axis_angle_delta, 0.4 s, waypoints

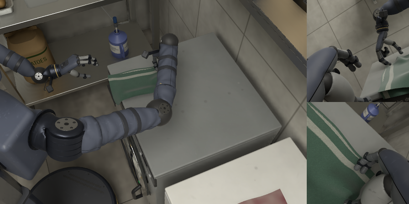R 633 -292 27, -20 -23 -95, 63 71 -30, 59, tips 15 9 124, 23 82 125, 6 84 125, -10 40 66, -21 39 60. L 500 -12 64, 47 -66 -59, -48 37 -80, 60, tips 15 -9 124, 23 -84 125, 7 -84 125, -10 -41 66, -21 -40 59. Camera -197 -629 1136, 50 23 -84, 39 -92 -2

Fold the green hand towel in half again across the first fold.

right position: 0.9 0.6 0.1; rotation: -0.95 0.30 -0.10 0.1; gripper: 6.1; thumb: 0.0 0.0 0.0; index: 0.1 0.3 0.0; middle: 0.0 0.2 0.0; ring: 0.0 0.0 -0.1; little: 0.1 0.0 -0.1
left position: 0.0 0.0 0.0; gripper: 5.9; thumb: 0.0 0.0 0.0; index: 0.0 0.0 0.0; middle: 0.0 0.1 0.0; ring: 0.0 0.0 0.0; little: 0.0 0.0 0.0
